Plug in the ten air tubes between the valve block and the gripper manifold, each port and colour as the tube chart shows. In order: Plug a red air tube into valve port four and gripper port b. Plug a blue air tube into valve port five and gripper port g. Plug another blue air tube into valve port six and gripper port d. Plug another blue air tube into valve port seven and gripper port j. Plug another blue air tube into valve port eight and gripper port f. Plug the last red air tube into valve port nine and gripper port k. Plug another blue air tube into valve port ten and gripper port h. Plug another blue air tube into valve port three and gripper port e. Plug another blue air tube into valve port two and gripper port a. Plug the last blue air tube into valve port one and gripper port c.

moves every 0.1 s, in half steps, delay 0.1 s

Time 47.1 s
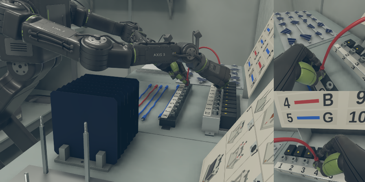C518 R578576518525573564593500464000t515537624i517556625m506545563r489543556l478542551e471541468 L551584547556575465447500415000t516463623i516444625m507455562r490457556l478458551e493545616

R498492500 L498492498
L496492498
L496492498
Rt506534483i507466481m500500499r500501500
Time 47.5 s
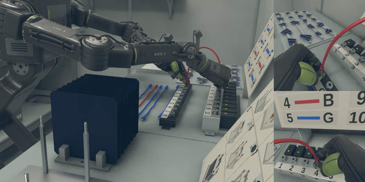C518 R578576518525573563593500464000t515537624i516556625m506545563r489543556l478542551e471541468 L551584547556575465447500415000t515463623i516444625m507455562r490457556l478458551e493545616

hold
Lt506468484i507534481
R498492500
hold
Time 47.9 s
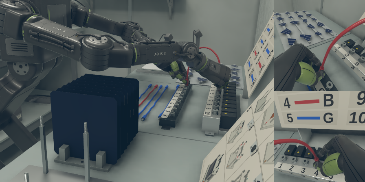C518 R578576518525573563593500464000t514537624i516556625m507545562r490543556l478542551e471541468 L551584547556575465447500415000t514463623i516443626m507455562r490457556l478458551e493545616

R496490500
hold
Lt507468484
hold
hold
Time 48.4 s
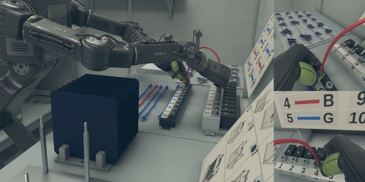C518 R578576518525573563593500464000t514537624i516556626m507545562r490543556l478542551e471540468 L551584547556575465447500415000t514463623i516443626m507455562r490457556l478458551e493544616

R496492498t503518493i503482492 Lt504483493i503518492
R496494498t501500500i500499500 L496496500t499500500i500501500
R496496498t500498500i500502500 L494498502t500502500i500498500
R496498498t501496500i500504500 L490498504t501504500i500496500
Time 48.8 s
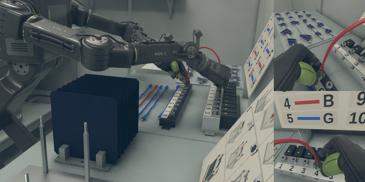C518 R578576518525573564593500464001t514535624i516557626m507545562r490543556l478542551e471540468 L551584547556575465447500415001t514464624i516442626m507455562r490457556l478458551e493545616

R494500496t501495499i499506499m500500502r500499502l500499501 L481498511504502502500t501505500i500495499m500500502r500501502l500501501
R494500492t501496500m500497504r500498506l501498505e500494494 L473494517506506502500m500503504r500500504l501502505e497490520
R489496481498502500500t500498500m500500505r500499504l501499504 L473488517512512503500t500502501m500501505r500501504l500501503e501480524
R484488469496502502500i500501500m500498505r501497504l501498504 L477480515520520503500i499500500m500501508r500503504l501502504
